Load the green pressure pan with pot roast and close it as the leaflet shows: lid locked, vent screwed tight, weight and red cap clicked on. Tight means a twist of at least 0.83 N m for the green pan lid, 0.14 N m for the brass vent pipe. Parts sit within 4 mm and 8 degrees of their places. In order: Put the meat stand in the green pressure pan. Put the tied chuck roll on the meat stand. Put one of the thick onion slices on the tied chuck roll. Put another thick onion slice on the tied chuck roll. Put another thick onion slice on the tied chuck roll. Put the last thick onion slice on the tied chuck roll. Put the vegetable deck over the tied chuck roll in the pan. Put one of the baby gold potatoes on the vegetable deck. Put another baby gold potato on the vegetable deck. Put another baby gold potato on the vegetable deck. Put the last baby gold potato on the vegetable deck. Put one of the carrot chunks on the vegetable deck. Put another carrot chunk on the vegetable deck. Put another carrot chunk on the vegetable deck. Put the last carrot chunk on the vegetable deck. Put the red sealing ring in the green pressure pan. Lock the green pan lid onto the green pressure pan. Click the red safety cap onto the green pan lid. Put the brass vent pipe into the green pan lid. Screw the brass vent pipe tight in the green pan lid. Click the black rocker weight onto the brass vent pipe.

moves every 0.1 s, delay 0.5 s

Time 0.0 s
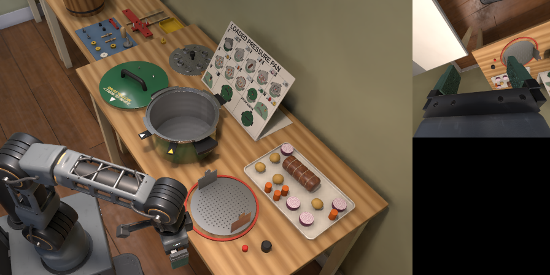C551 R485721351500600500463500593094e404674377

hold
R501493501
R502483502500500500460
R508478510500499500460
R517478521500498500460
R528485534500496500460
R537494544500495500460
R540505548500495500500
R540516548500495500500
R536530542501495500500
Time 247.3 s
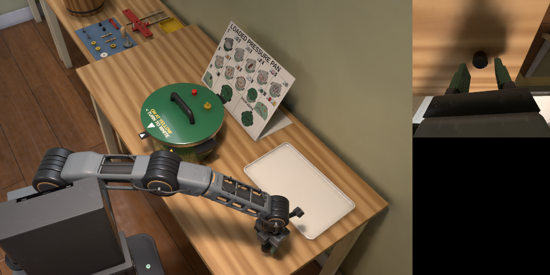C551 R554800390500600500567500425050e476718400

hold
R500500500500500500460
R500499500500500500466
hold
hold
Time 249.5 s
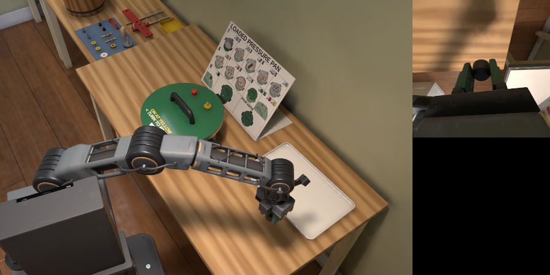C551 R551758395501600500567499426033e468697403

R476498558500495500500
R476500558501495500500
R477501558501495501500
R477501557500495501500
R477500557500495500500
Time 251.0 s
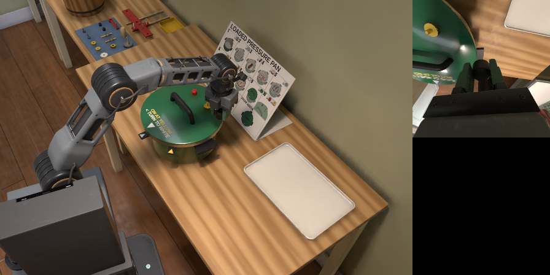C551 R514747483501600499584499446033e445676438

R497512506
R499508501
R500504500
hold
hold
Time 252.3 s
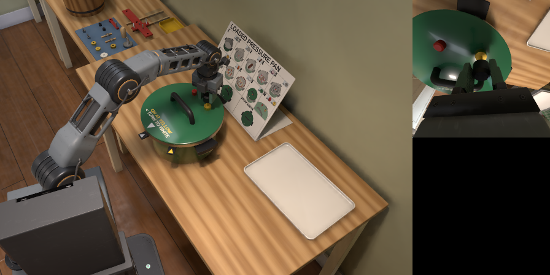C551 R504755508500600500588499452033e444684452

R500508500500499501500
R499509500
R499510499500500500500
R499511499
R500510500
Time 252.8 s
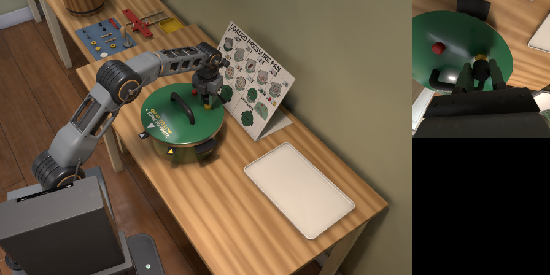C551 R504758508501600500588499452033e444685452

R500508500
hold
hold
R499504500
R499501500
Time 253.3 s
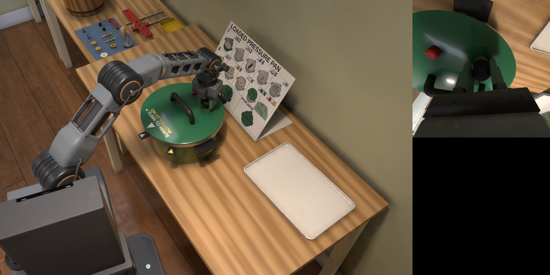C551 R504763508500600500588500453033e445687453

R499500500
R499500499500500500515
hold
hold
hold
hold
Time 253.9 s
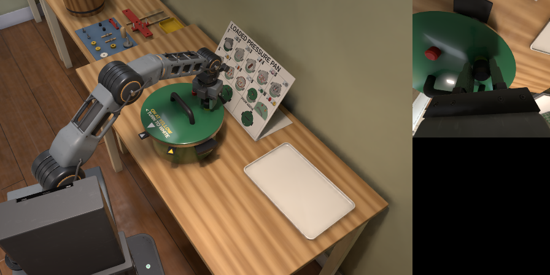C551 R504763508500600500588500453033e445687453

hold
hold
hold
R500489501
R499477500500500500540
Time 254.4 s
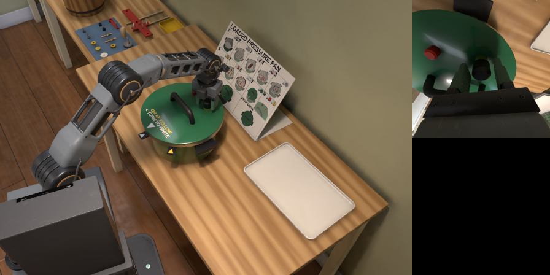C551 R504763508500600500588500453048e445687453

R492470493500500500540
R484471484500500500540
R473471474500500500540
R466473467500500501539
R463474465
R466478468
R475484477
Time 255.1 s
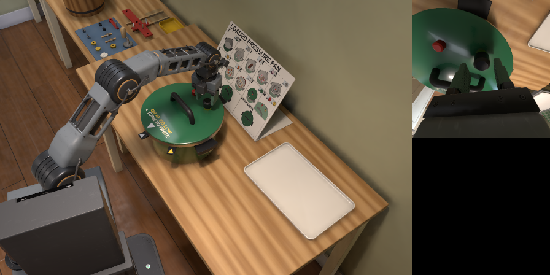C551 R502755507500600500588500453048e443683451

R486491487
R494496495
R498499498
hold
hold
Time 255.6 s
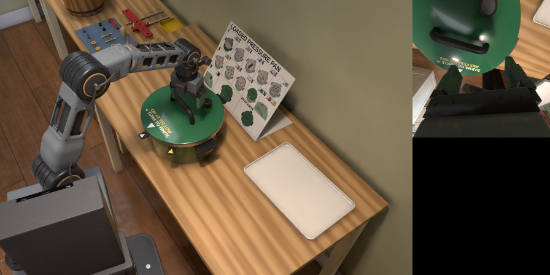C551 R486741491500600500588500453090e427665436

hold
hold
hold
hold
hold
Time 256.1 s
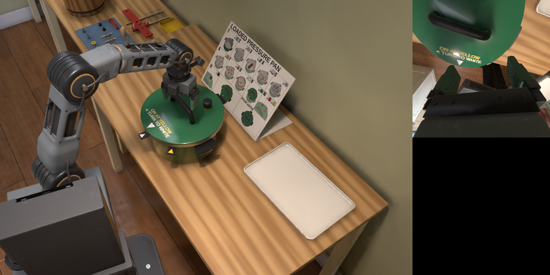C551 R482739487500600500588500453093e423662432

hold
hold
hold
hold
hold
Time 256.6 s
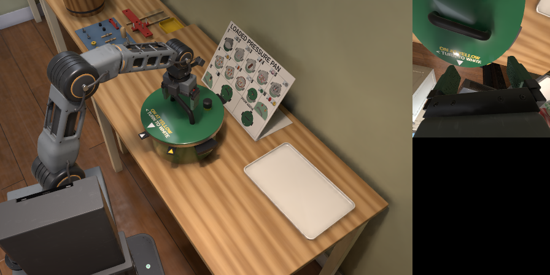C551 R482739487500600500588500453093e423662432

hold
hold
hold
hold
hold
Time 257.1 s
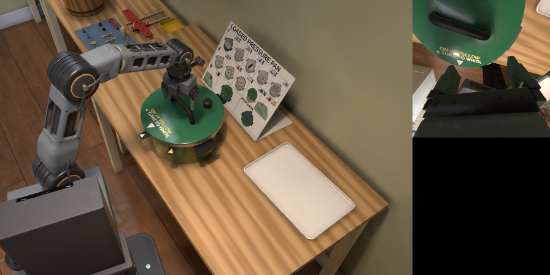C551 R482739487500600500588500453093e423662432

done
